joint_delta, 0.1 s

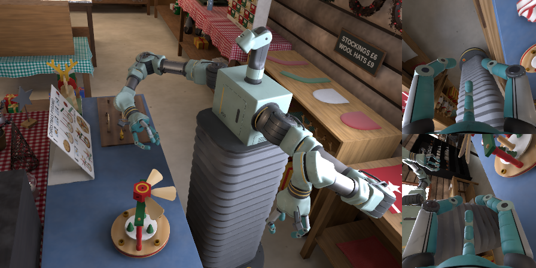R joints 81 57 -98 110 -39 54 -93, 401 -87 247, -19 92 -33, -10 -36 -93, 29, tips 0 -22 146, 20 11 146, -19 11 147. L joints 111 104 -81 127 -141 155 -46, 222 494 310, 1 -1 -100, 99 -11 1, 55, tips 0 36 147, 31 -18 147, -30 -18 147. Torso joints 457. Base. Camera 798 874 1066, -44 -68 -59, -87 48 10

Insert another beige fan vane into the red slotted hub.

R602575418500398590659499t500500500i500500500m500501499 L500499500499500500500499t500501499i499500499m500500499 B500500500
